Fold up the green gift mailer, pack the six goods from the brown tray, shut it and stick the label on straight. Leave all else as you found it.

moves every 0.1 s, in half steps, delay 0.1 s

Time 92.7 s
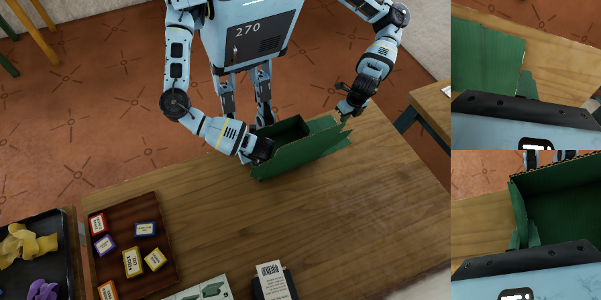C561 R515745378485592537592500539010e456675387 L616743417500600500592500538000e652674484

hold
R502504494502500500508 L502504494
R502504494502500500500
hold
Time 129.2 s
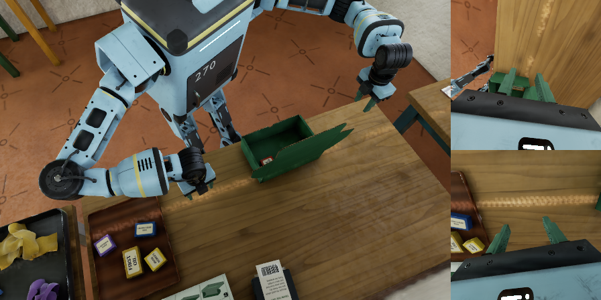C561 R470722330500600500585500552068e395653317 L613694400500600500540500408040e599651476

R380508445498496502500
R376508450500496502500
R379506452500496500503
R379506452500494500500e444444564
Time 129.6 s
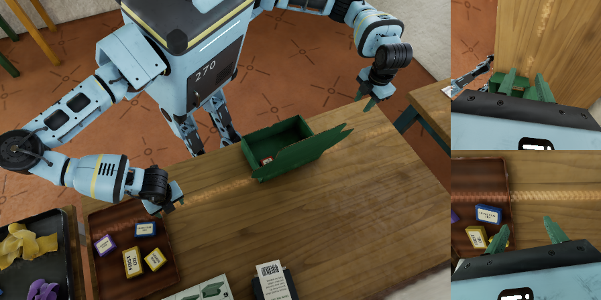C561 R444723317500600500584500555072e375637329 L613694400500600500539500408040e599651476

R381506453500494500500e458454557
R381506451500496500500e467458549
R380508449500496502504
R380508449500496500500
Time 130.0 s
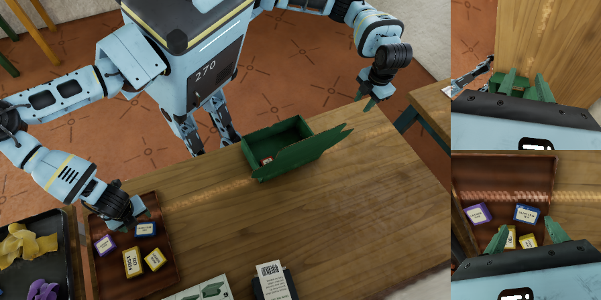C561 R418725306500600500582500558075e365626342 L613695400500600500540500408040e599650476

R383518453500494500500
R397538457
R423546468498496502500
R461528483
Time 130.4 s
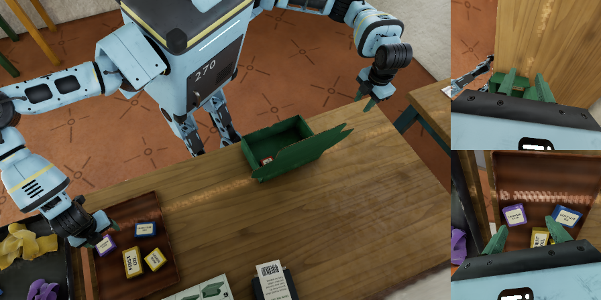C561 R393729296500600500580500560079e363623345 L613695400500600500539500408040e599650476

R492508496500500500504
R502500500500500500500
hold
R500500500500500500497
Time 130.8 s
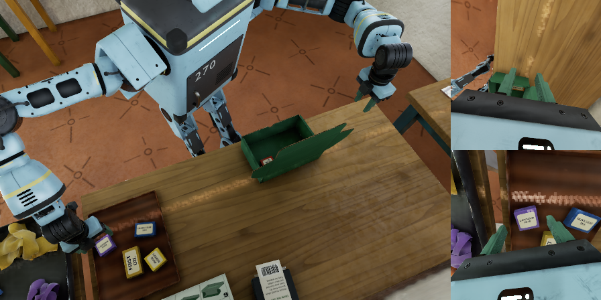C561 R388733294500600500579500561083e364625344 L613694400500600500539500408040e599650476

hold
hold
hold
R508524496500498500496
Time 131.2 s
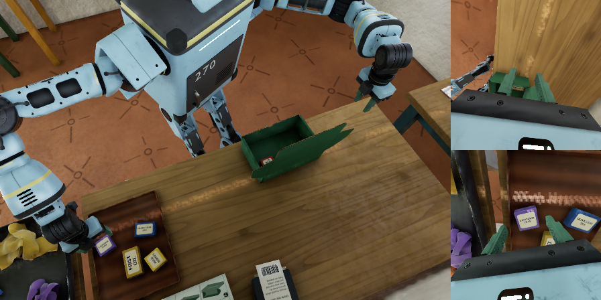C561 R387733294500600500579500561080e364625344 L613694400500600500540500408040e599650476

R512548494500498500483
R508556496
R502548498
R498528500
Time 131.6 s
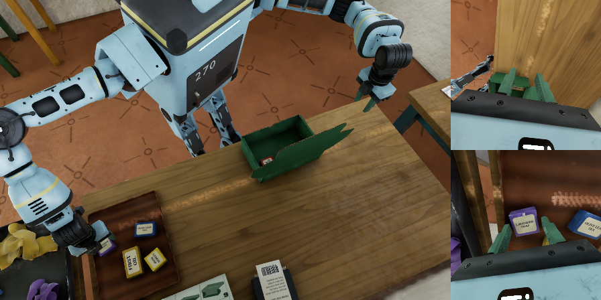C561 R389742293500600500579500562063e366629339 L613695400500600500539500408040e599650476

hold
hold
R500500500500500500479
R500500500
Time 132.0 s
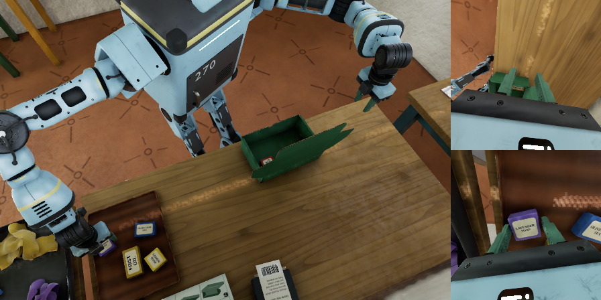C561 R389745293500600500579500562063e367631338 L613694400500600500539500408040e599650476

hold
hold
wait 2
R508448504e481478529
R522402509e469458549
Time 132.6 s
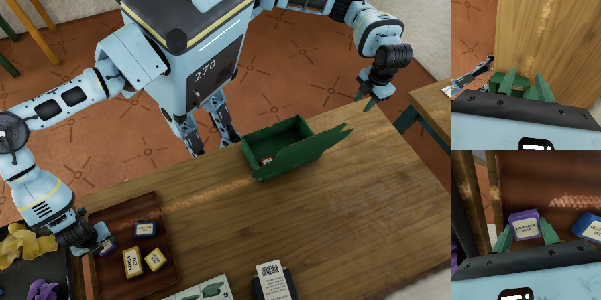C561 R389745293500600500579500562053e367631338 L613694400500600500540500408040e599650476

R555414526500502500500e481466535
R591454541500504500500e498486508
R611478547500506500500e510504488
R615488549500506500500e515516476
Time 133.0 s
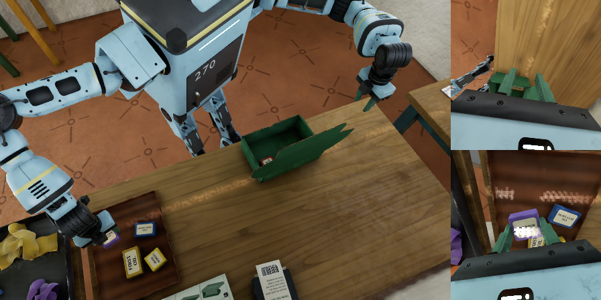C561 R401729298500600499580501561053e363624344 L613695401500600500540500408040e599650476

R615490549500506500500e519526467
R614492551e527536459
R616492551502506500500e533544453
R615490549500506498500
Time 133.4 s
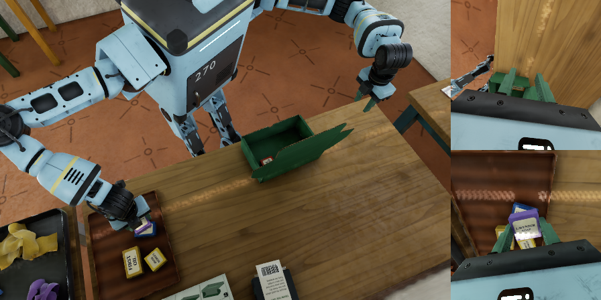C561 R426726309499600499582501557053e368630338 L613694400500600500540500408040e599651476

R613492549500506498500
R614492551500506500500
R614492551502506500500
R612492553502506500500
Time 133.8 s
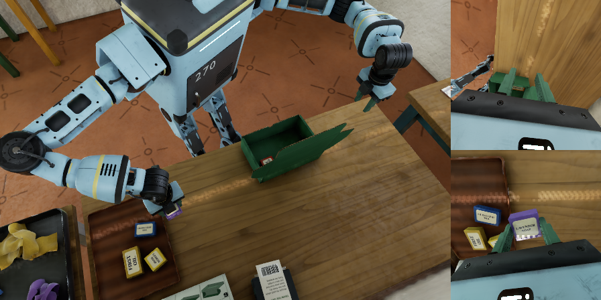C561 R451724320499600499585501553053e379642326 L613694400500600500540500408040e599651476

R606492563500506500500
R598492577500504498500e605556461
R589492587500504498500e609550469
R583492594500506500500e617554479
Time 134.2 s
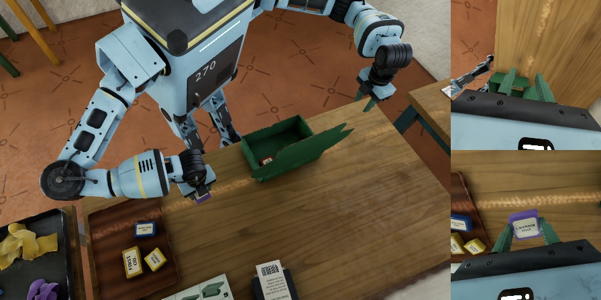C561 R474723334500600500587500550053e401656315 L613694400500600500539500408040e599651476

R579494596500506500500e626556490
R583492592500504500500e630550502
R588496581502504500500e634542514
R598498573502504498500
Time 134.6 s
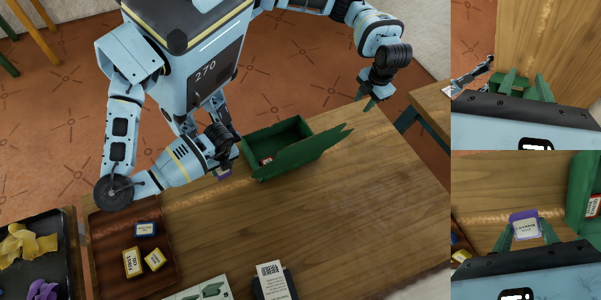C561 R493721354499600499589501547053e428668313 L613695400500600500539500408040e599650476

R602502571500504500500
R606500567500504500500
R606500565
R604500565500502498500e610504557
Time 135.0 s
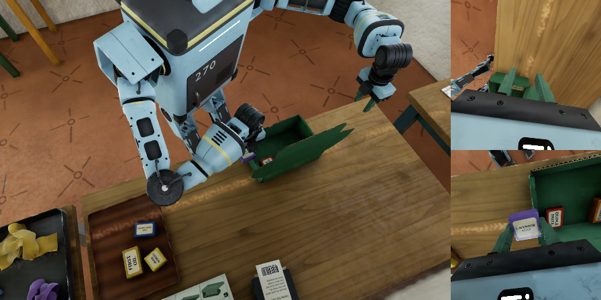C561 R515721370499600500590501543053e458675320 L613694400500600500539500408040e599650476

R604500565e604496563
R606498565500502498500e598494569
R608500567500504498500e594492577
R606504565e584488582
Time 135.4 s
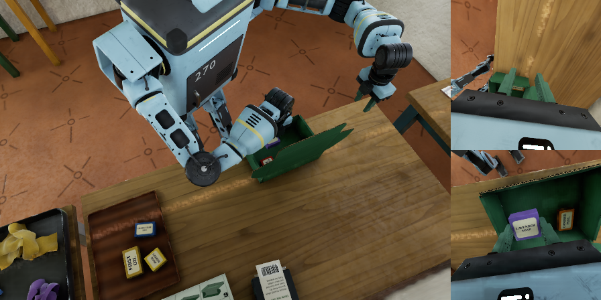C561 R538721385499600500591501542053e481675334 L613694400500600500539500408040e599650476

R596524557500502498500e568494582
R579552546502502498500e548506577
R547588527e520528555
R516606508e495540534
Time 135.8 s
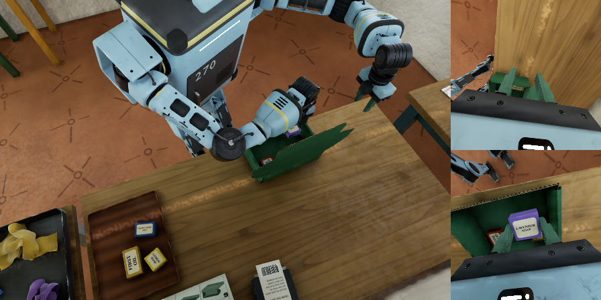C561 R559727398498600500592502540053e497674353 L613695400500600500540500408040e599650476

R500588498e489536518
R500548496
R500524496
R500512498
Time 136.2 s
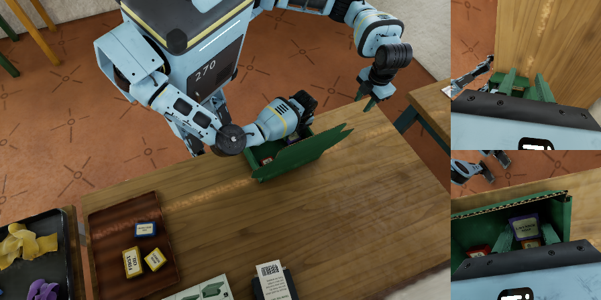C561 R561744399500600500592500540053e496681358 L613694400500600500539500408040e599650476

hold
hold
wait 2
R500502498498500500515
R500502498498500500511
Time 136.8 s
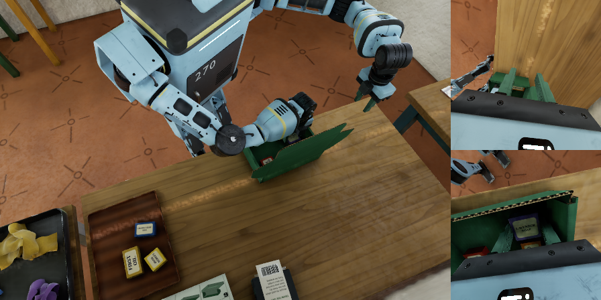C561 R561745399500600500592500540053e496681358 L613695400500600500540500408040e599650476

hold
hold
R500470502
R498418500
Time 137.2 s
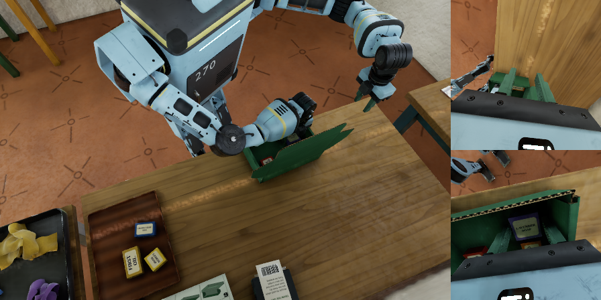C561 R561745398500600499592500540064e496681359 L613695400500600500539500408040e599650476

R490386492e507456462
R473386483500496502500e499454452
R447418468502488502504
R416458446500482500500
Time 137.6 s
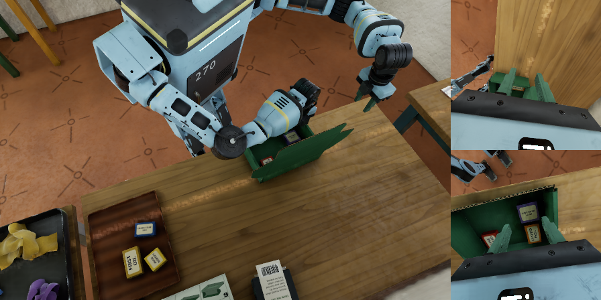C561 R558725397500600499591500541064e496673351 L613695400500600500539500408040e599651476

R396490433500478502500
R392500431500476502500e411504415
R390502431500476502500e404498419
R390502433500478502500e396494427
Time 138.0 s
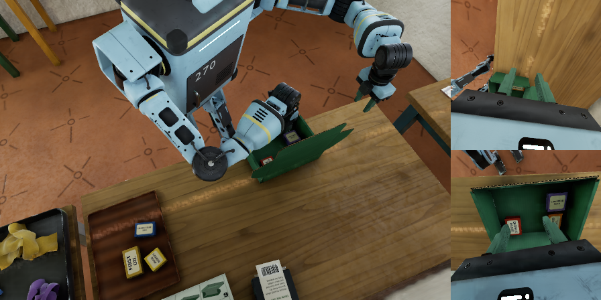C561 R538719384501600499584500555068e481673333 L613695400500600500539500408040e599650476

R388504431500478502500e388492433
R388504431500476502503e382486441
R388504431500476504500e374480450
R392500431500476502497e369472460
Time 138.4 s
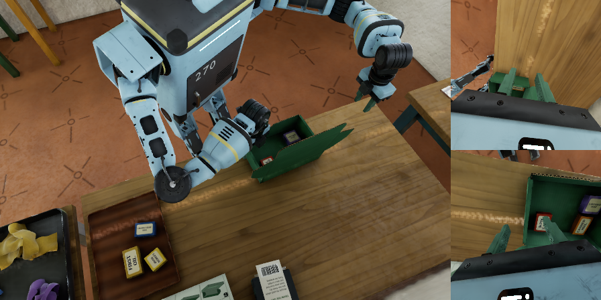C561 R514719369501600499573500568071e456671318 L613695400500600500540500408040e599651476

R396502425500476502500e361466470
R406506419500474502500e361460482
R415508410500472502500
R419510404500472502500
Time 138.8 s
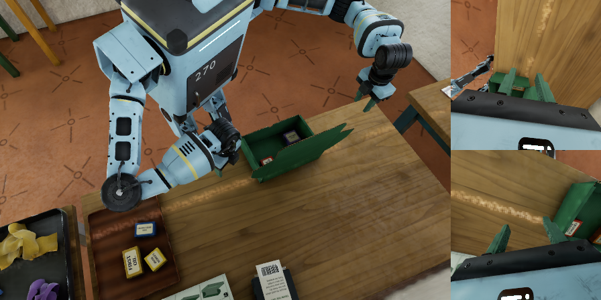C561 R492720352501600499559500581068e426664311 L613694400500600500539500408040e599650476

R417510404500470500500
R409510413500470500505
R398510425500468500503
R390508439500468500500
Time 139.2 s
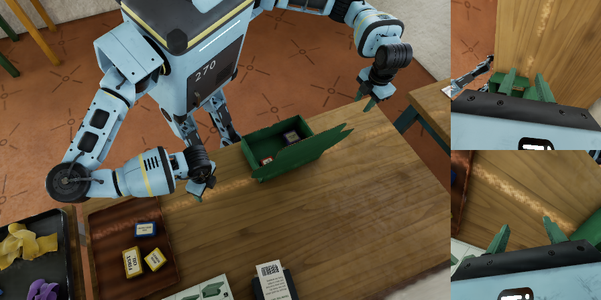C561 R473722332500600500539500592073e399653315 L613695400500600500539500408040e599650476

R386510447498470502500
R384510447498470502500
R384510447500468500500
R384510447500468500500e442448560
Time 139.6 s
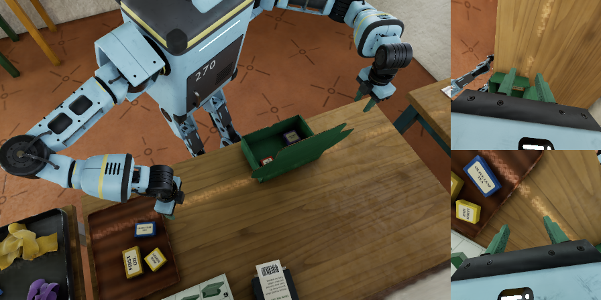C561 R448724319500600499517501599071e377640327 L613694400500600500539500408040e599650476

R393524451500470500503e459466547
R407544459500474500500e477482529
R433544472500482500500
R470522487
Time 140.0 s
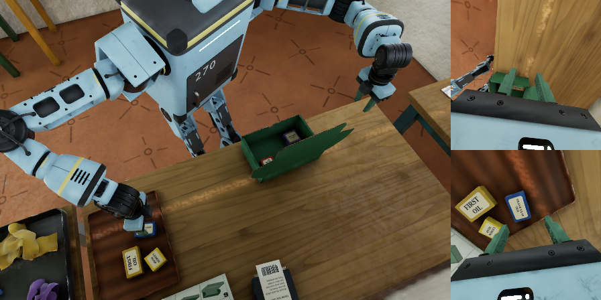C561 R425730309501600500494500600074e367632338 L613694400500600500540500408040e599651476

R494504496
R500500500498500502500
hold
hold
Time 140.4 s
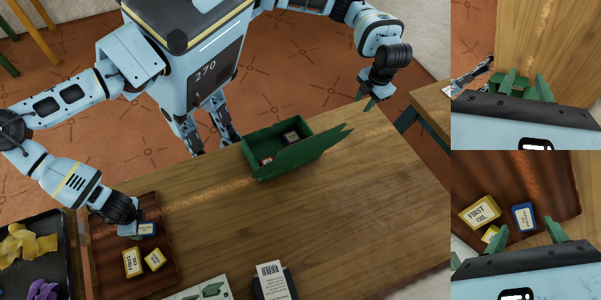C561 R421733307500600499491501600074e367631338 L613694400500600500540500408040e599650476

hold
R506524496502500500496
R510550494502498500483
R508556494
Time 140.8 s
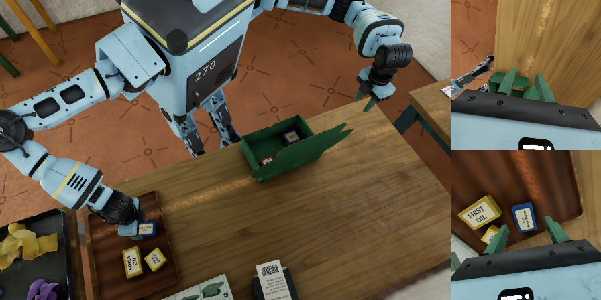C561 R421735306500600500491500600074e368632337 L613694400500600500539500408040e599650476

R502548496500500500500
R500528500
R500508502
R500500500
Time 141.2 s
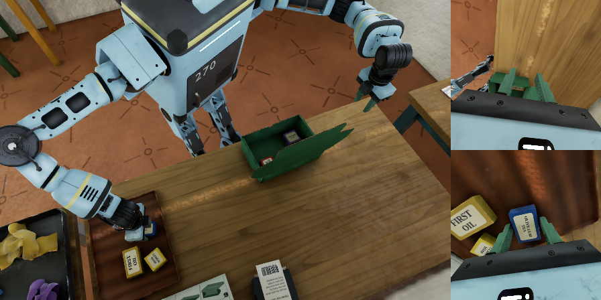C561 R422745306500600501490499600057e372637332 L613695400500600500539500408040e599651476

R500500500500500500479
hold
hold
hold
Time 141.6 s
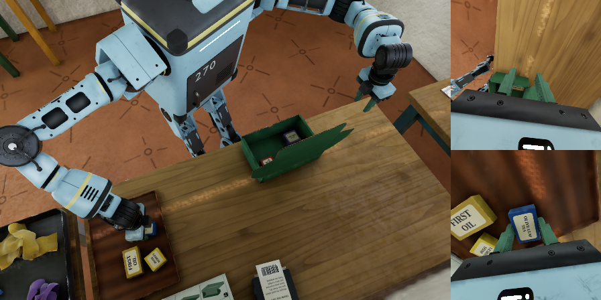C561 R422745306500600501490500600047e372637332 L613694400500600500539500408040e599651476

hold
hold
R506448504500502500500
R520402509500506500500
R555416528500518500500
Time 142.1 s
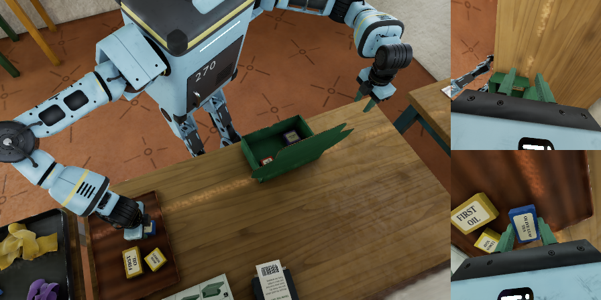C561 R423740306500600500491500600046e371635333 L613695400500600500540500408040e599651476

R589452547500530500500
R608476553502534502500
R610486551502536500500
R610488553500536500500
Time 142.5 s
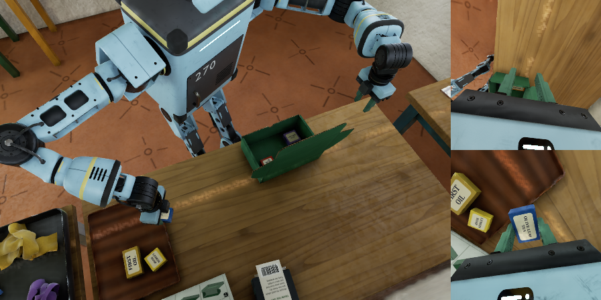C561 R443727316500600500513500599046e373637331 L613695400500600500540500408040e599651476

R612488557500538500500
R610488559500538500500e590554445
R606490559500536500500
R598488569500536498500
